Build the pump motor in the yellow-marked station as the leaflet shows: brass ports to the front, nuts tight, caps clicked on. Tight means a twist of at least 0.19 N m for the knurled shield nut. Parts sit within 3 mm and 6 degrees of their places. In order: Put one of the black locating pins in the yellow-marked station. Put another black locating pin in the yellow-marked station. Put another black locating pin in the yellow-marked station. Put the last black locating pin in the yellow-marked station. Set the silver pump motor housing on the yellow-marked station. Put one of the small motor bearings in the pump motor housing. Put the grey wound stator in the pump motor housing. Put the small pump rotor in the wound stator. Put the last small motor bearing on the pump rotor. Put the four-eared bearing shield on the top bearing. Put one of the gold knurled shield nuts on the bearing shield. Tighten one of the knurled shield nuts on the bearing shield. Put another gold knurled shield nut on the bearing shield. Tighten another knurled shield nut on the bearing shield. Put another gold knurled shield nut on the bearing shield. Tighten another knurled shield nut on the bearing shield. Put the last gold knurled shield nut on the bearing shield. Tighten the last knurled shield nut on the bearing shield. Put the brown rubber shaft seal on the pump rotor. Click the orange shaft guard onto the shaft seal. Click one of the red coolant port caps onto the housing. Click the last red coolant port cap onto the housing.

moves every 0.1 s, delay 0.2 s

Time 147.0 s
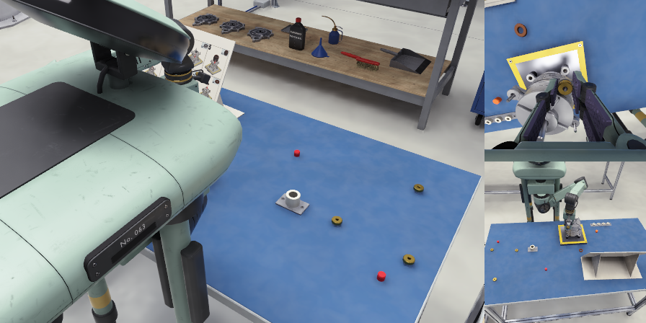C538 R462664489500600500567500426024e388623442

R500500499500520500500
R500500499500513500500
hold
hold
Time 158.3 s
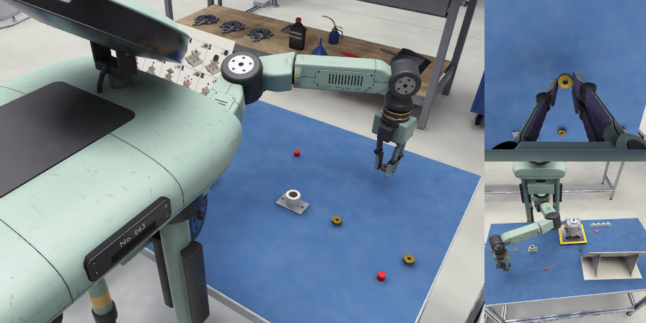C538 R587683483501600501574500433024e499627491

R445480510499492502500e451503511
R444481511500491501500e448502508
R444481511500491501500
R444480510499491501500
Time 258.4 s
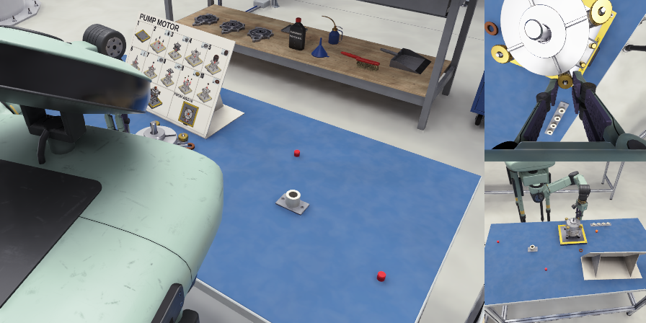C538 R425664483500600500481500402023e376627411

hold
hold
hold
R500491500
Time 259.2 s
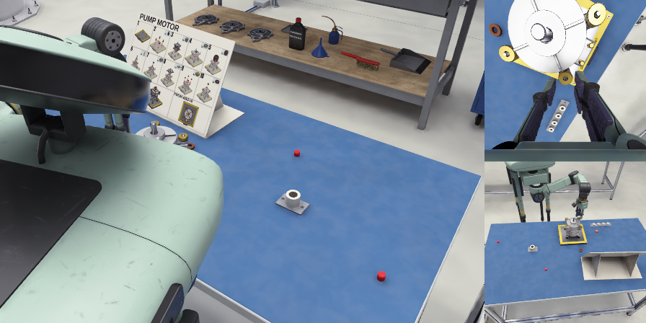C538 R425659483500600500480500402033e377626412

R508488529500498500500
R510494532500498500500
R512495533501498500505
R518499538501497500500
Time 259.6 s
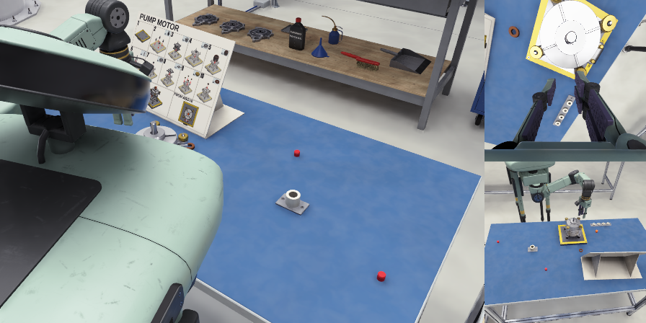C538 R428651493500600499482499402032e383620418

R525505544501497501506
R532514546500497501500
R536521541501497500500
R536529534501497500500
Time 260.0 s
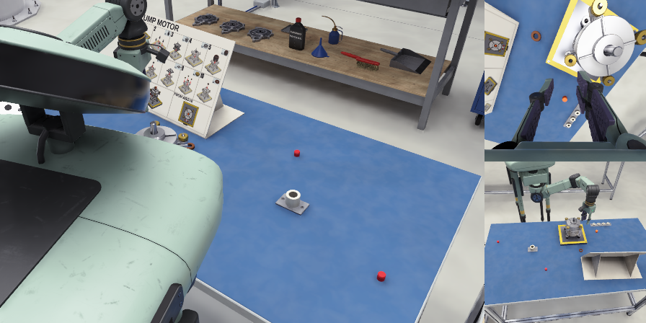C538 R436651509500600499486499401039e393619432

R536535528501497500503
R533543522501497500500
R528548517
R521552512501499500500
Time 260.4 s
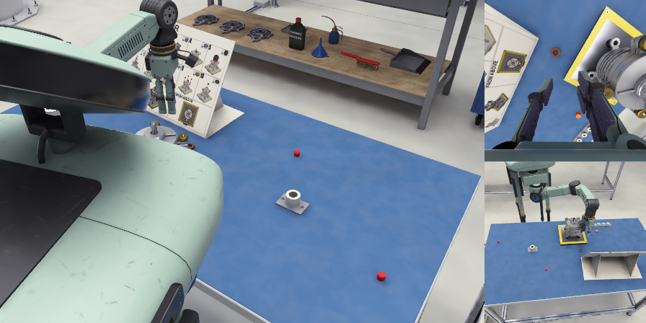C538 R451663522500600499490499401042e407624446

R515550507501499500500
R508541503
R503527501
R501514500
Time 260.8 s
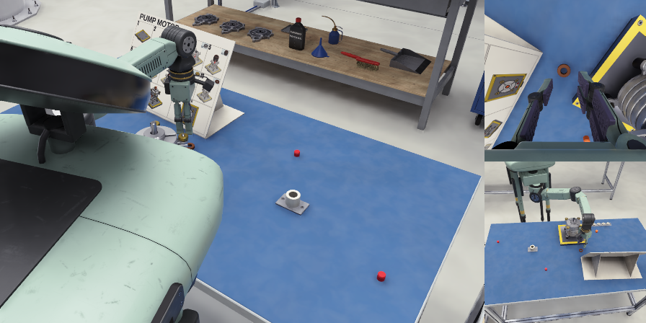C538 R459684527500600499492499400042e410633452

R500505500
hold
hold
hold
R500509501
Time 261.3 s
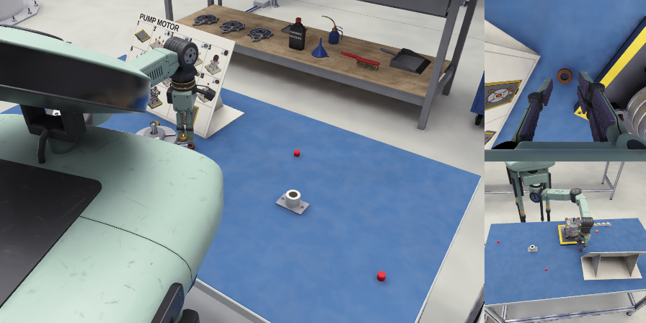C538 R459689527500600500492500400042e409637452

R500518501
R500524501
R500522500
R499514500
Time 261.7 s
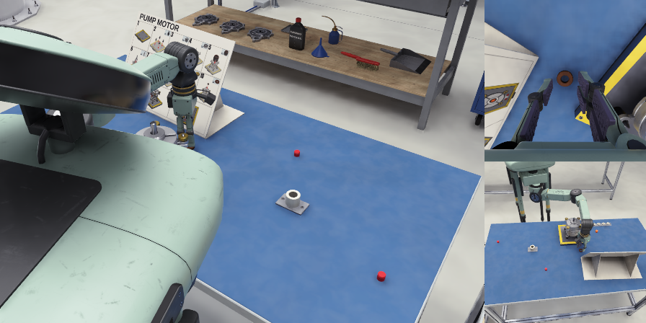C538 R459693527500600500492500400042e409638452

hold
R500500500
R500500500500500500476
hold
R500500500
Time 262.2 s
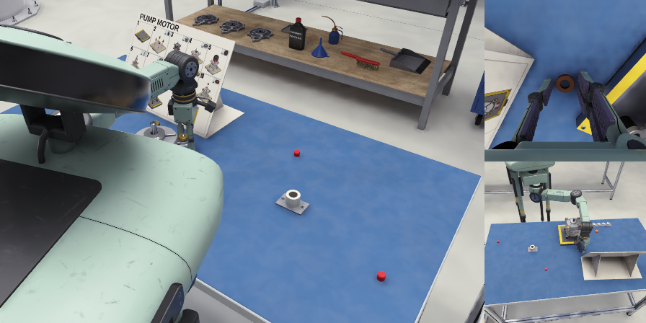C538 R459698527500600500492500400042e408641452

hold
hold
hold
hold
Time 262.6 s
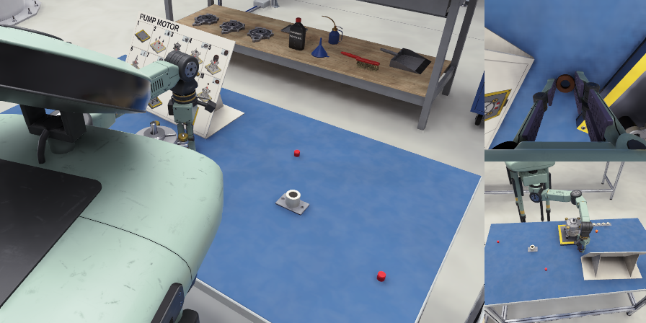C538 R459698527500600500492500400031e408641452

hold
R500491500
R500480499
R499464496
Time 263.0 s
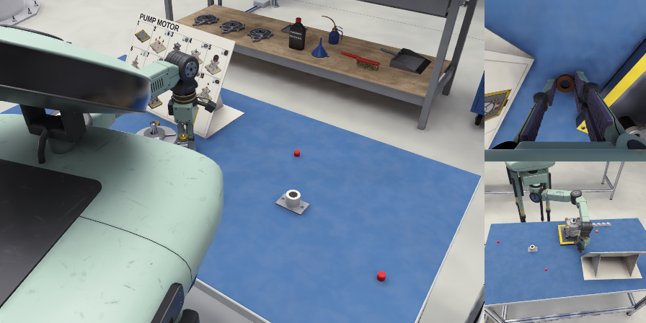C538 R459698527500600500492500400030e408641452

R497454491
R494446485
R492447479
R490449474
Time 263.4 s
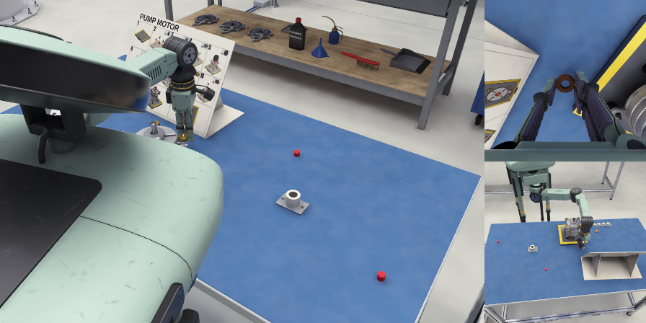C538 R458685525500600500492500400030e408635451

R489452470
R488456466
R487458462
R485462459
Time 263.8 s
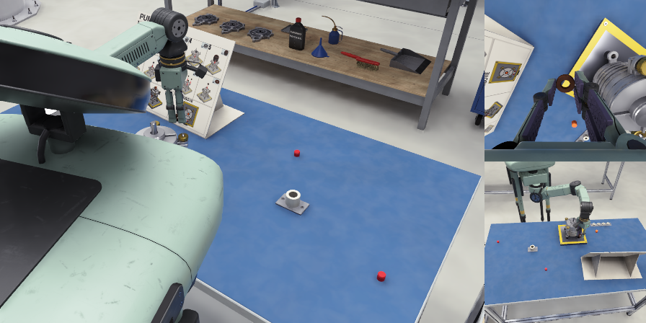C538 R455664515500600501492501400030e403624443

R484466456
R484474455
R485484457
R489497469
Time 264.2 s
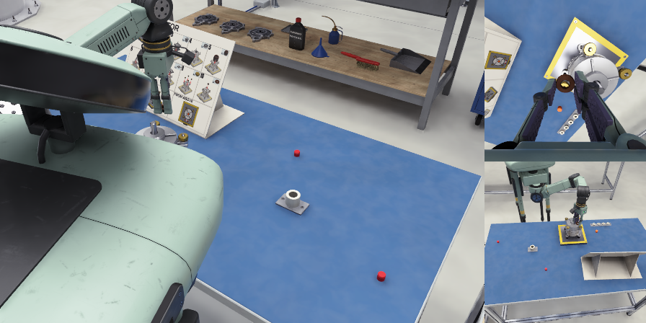C538 R449648499500600501492501400030e395616432

R494507483
R497509493
hold
hold
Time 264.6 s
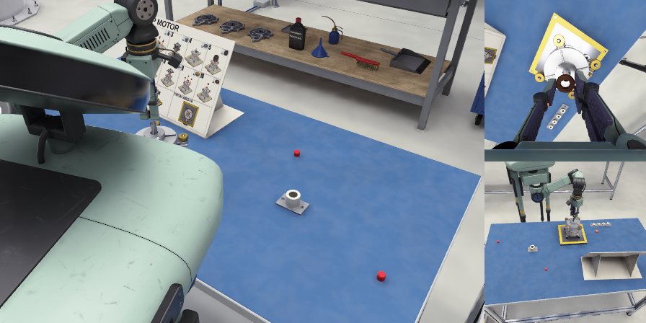C538 R444645486500600501492501400030e388615422

hold
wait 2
R500501500
R500503501
R500505501
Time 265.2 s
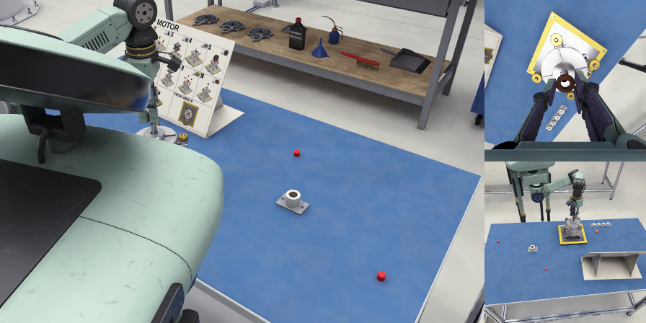C538 R444646485500600500492500400030e387616422

R501505501
R500505501
R500506501
R500506500
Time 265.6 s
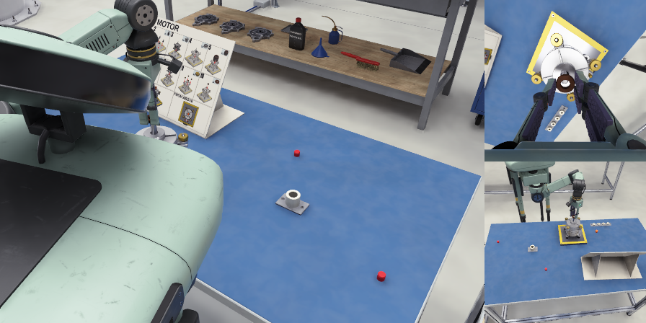C538 R444648485500600500492500400030e387616422

R500506500
R500506500
R500507500
R500500500
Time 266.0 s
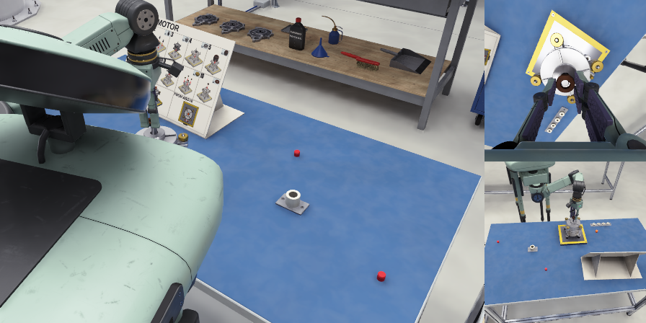C538 R444650486500600500492500400030e387617422

hold
hold
hold
hold
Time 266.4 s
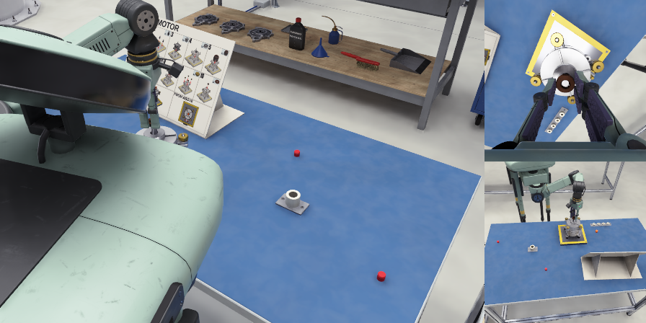C538 R444650486500600500492500400030e387617422

hold
R500501500
R500503500
R500505500
R500508500
R500507500
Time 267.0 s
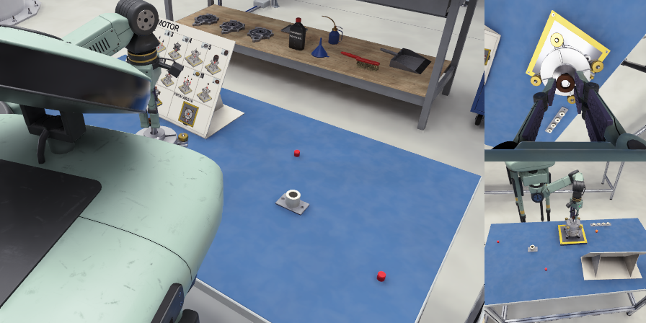C538 R444650485500600500492500400030e387617422

R500505499
R500505500
R500506500
R500506500
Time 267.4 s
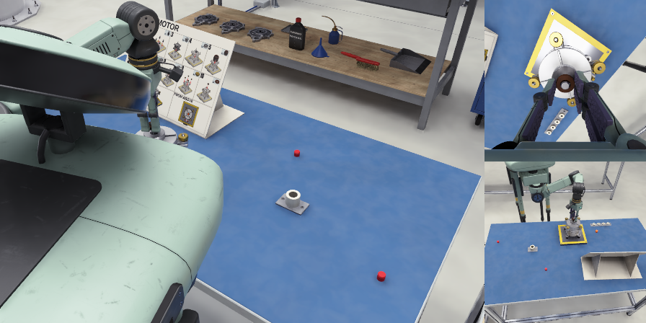C538 R444653485500600500492500400030e386619422

R500506500
R500506500
R500506500
R500505500
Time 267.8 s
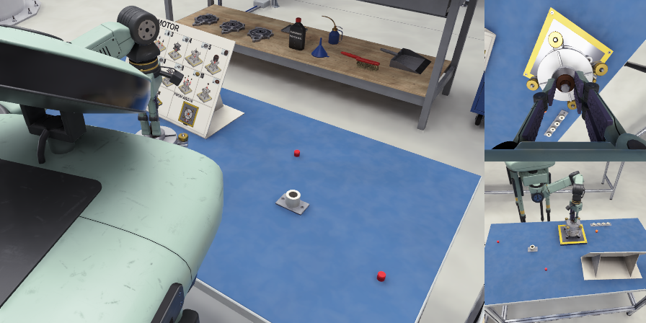C538 R444656486500600500492500400030e385620422

hold
R500502500
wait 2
R500501500
R500501500500500500515
R500500500500500500512
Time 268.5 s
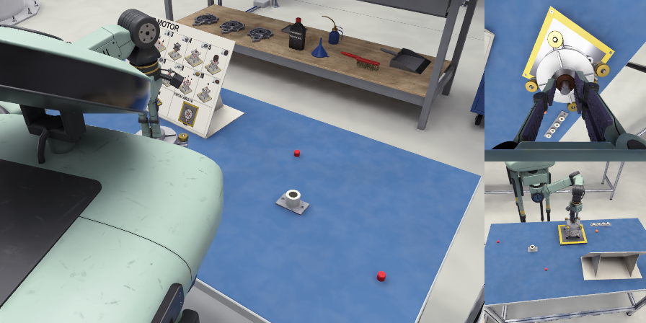C538 R444657486500600500492500400030e385621422

R500500500
hold
hold
hold
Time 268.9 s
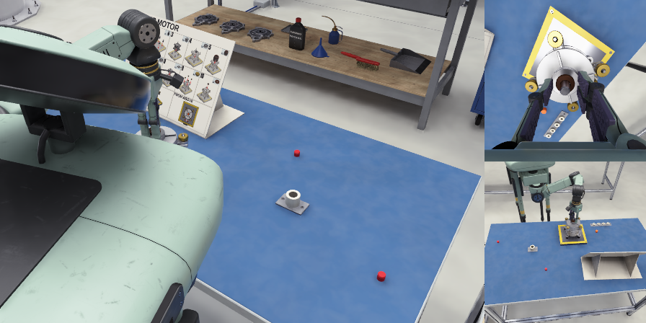C538 R444657486500600500492500400042e385621422

R500491500
R500482500
R500474500
R495474500500500500503
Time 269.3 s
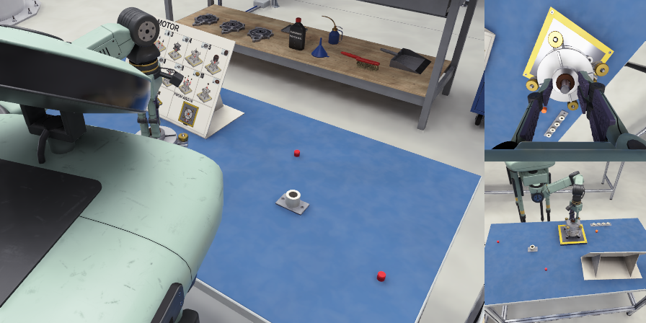C538 R444655486500600500492500400042e385620422

R479484502500500500503
R460499504500500500496
R450513508
R450522512500500500493
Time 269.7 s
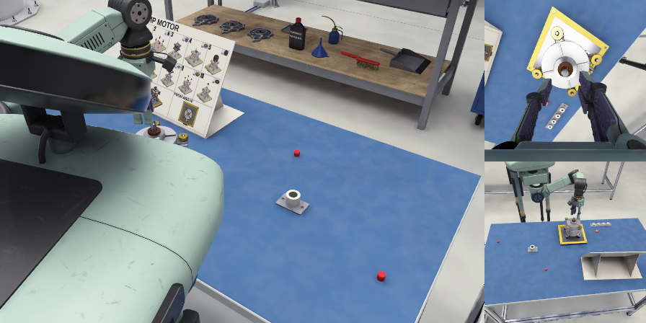C538 R439647486500600500492500400045e386617421

R453528516
R455531520
R459533523
R461535526500500501497e497512503
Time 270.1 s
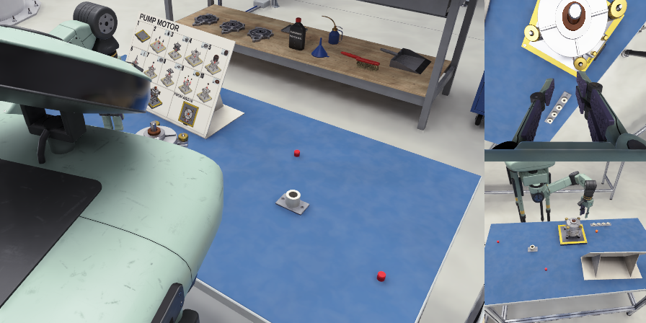C538 R419656491501600500492500400037e379624416

R465537529500500501507e500510506
R469537530
R473539530
R479538527
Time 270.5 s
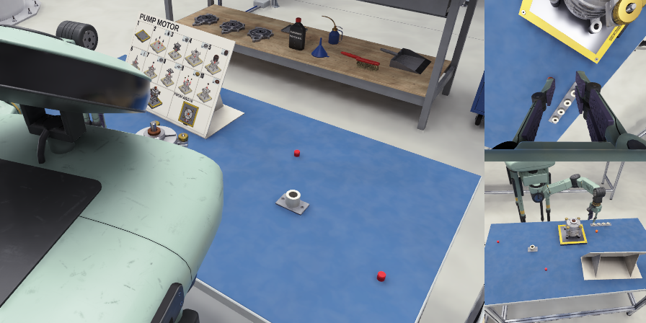C538 R403670502500600499492499400034e378630418

R487532519
R493524512501500501503
R498512506502500500503
R500504502501500500496
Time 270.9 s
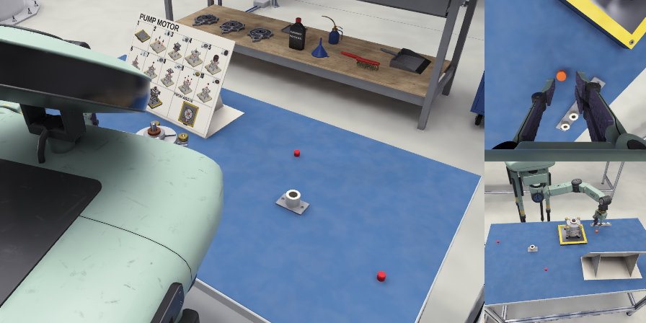C538 R395685511500600499492499400035e379638424

hold
hold
hold
R500505500
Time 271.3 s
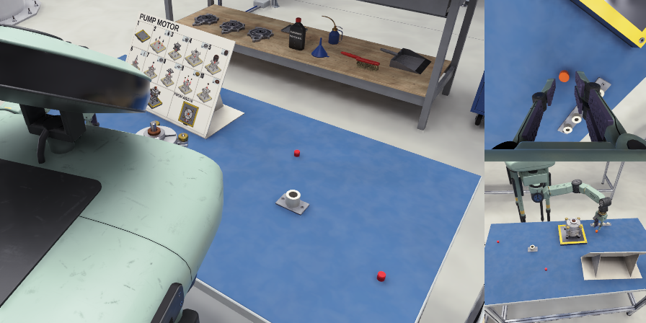C538 R395686512500600500492500400033e379640424

R499511501
R499520501
R499524502
R499522501
R500516500
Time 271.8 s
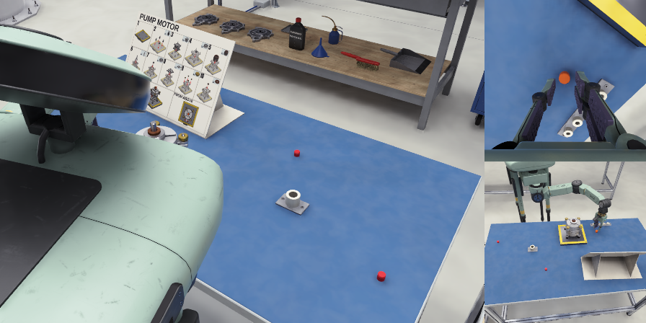C538 R395691512500600500492500400033e378642424

R500508500
hold
hold
R500500500500500500477
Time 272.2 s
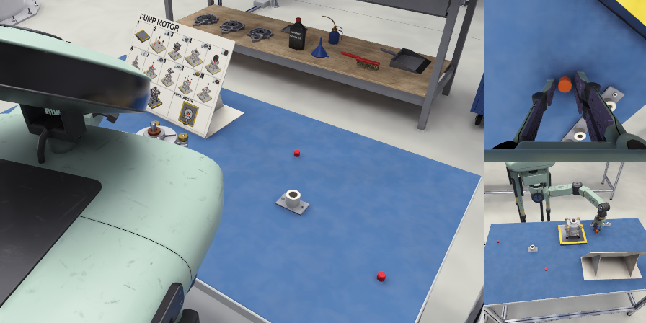C538 R394698512500600500492500400033e378645424

hold
hold
hold
hold
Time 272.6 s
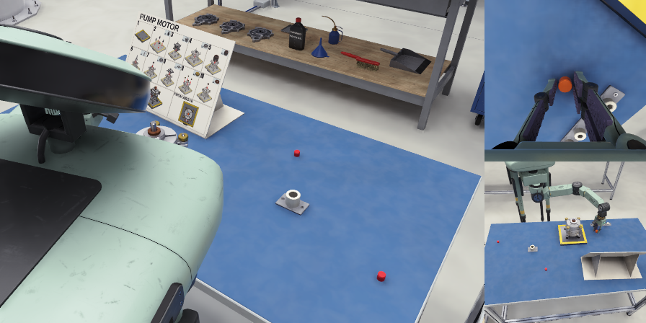C538 R394698513500600500492500400025e378645424

hold
hold
hold
R501492500
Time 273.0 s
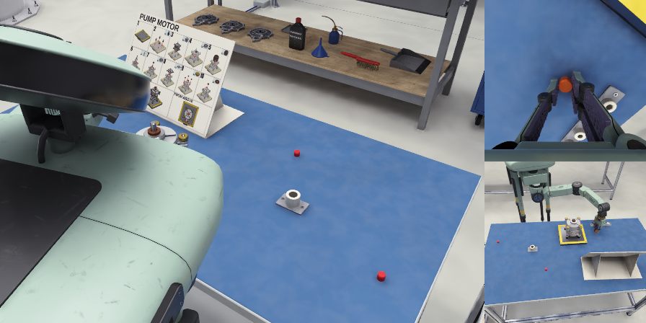C538 R394698512500600500492500400020e378645424

R502482499
R507468496
R512459493
R519455489
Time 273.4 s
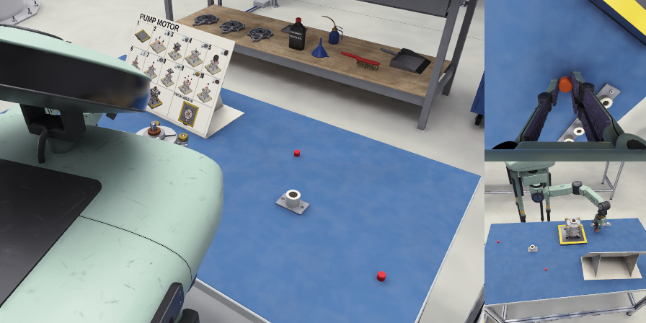C538 R395693512500600500492500400020e378644424

R524454486
R529457484
R532459482
R534461481
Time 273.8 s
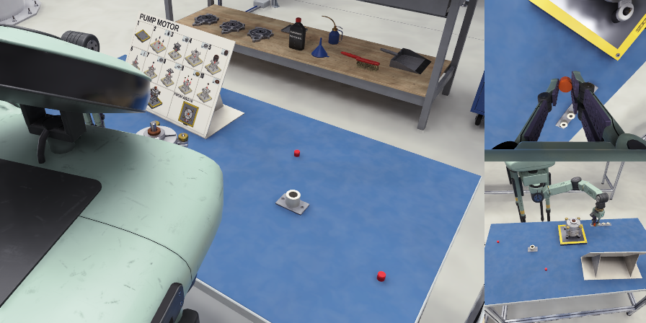C538 R403675507500600500492500400020e379634423

R535463480
R537465479
R539467478
R540470478
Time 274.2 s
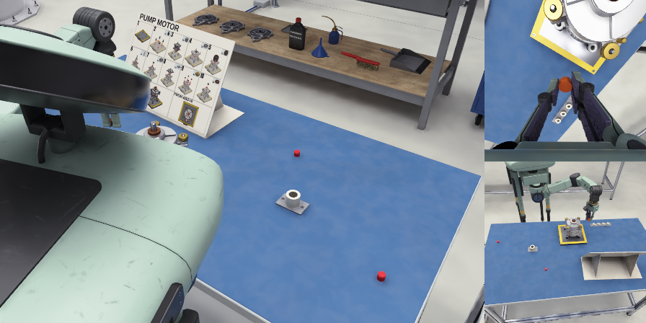C538 R418659500500600500492500400020e382625421

R541473478
R540478478e509490505
R537486479e507495506
R527497485
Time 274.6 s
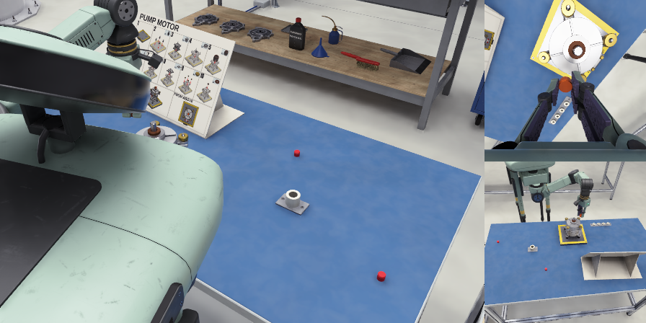C538 R434646491499600500492500400020e386617421

R517506491
R507507497
hold
hold
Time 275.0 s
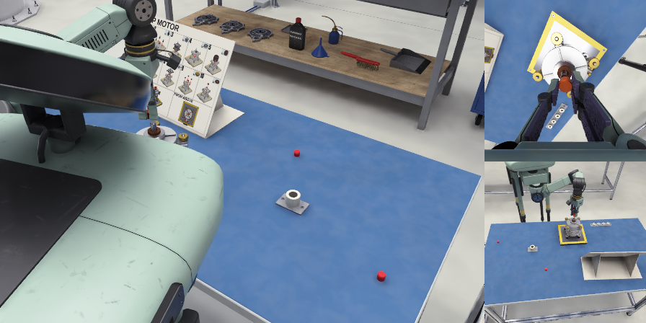C538 R444645485500600500492500400020e387616422

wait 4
R500501501
R500501502
R500502502
R500503501
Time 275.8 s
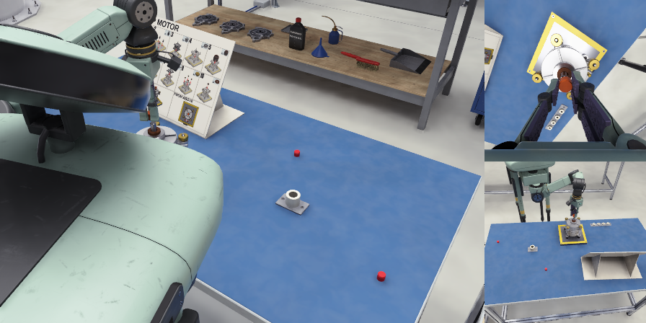C538 R444646485500600500492500400020e387616423

R500505500
R500506500
R500506500
R500505500
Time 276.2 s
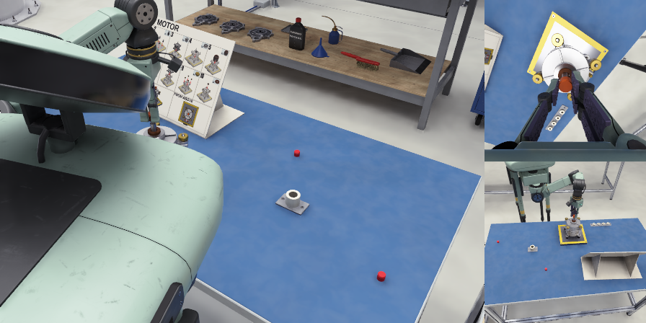C538 R444647486500600500492500400020e387617423

R500505500
R500505500
R500506500
R500506500
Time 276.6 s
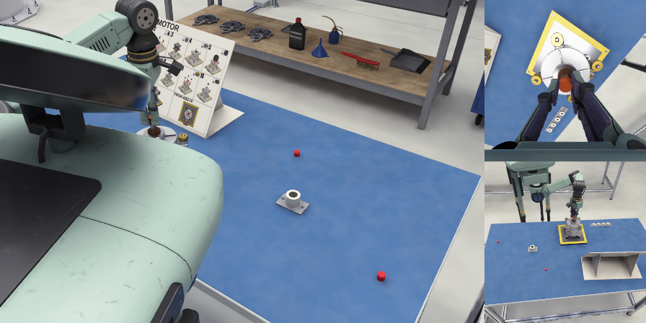C538 R444649486500600500492500400020e387618423

R500505500
R500505500
R500505500
R500505500
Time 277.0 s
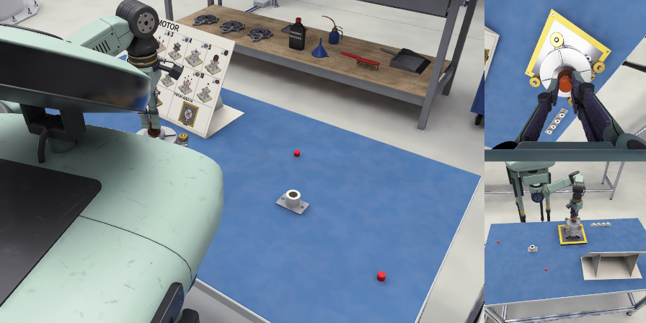C538 R444652486500600500492500400020e386619423

R500504500
hold
hold
R500502500
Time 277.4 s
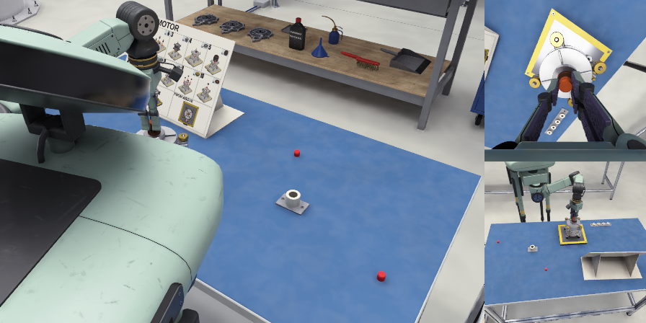C538 R444653486500600500492500400020e386620423

R500500500500500500514
R500500500500500500512
hold
hold
hold
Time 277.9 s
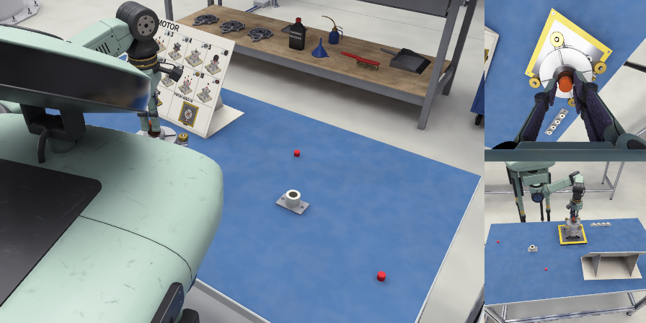C538 R444653486500600501492501400031e386620423

hold
R500492500
R501483500
R503479500
R507481502500499500500
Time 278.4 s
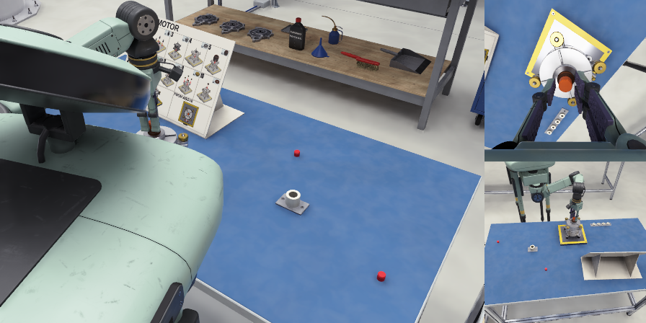C538 R444652486500600500492500400032e386619423

R516488506500496500500
R526496509500495500500
R532501510500494500500
R534502511500494500503
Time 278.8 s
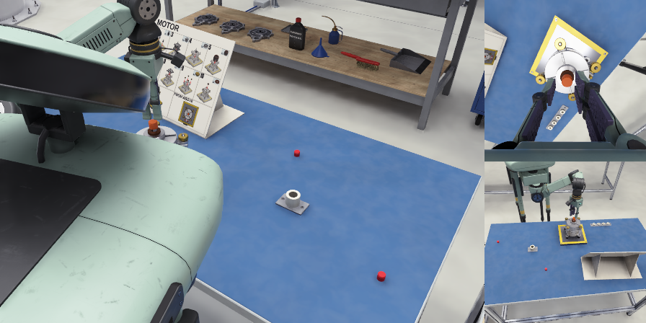C538 R447644487500600500494500400032e390615425

R540504513500492500500
R547509515500491500500
R551512517500490500500e535503529
R552514518501490499503e536511532
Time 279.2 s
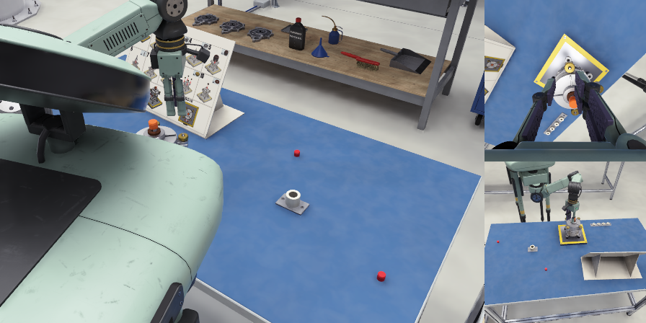C538 R462645492500600500504500400032e399612433

R551516517501490499496e537512530
R550518516501491500494e538507525
R550519516500491500500
R550521517500491499500
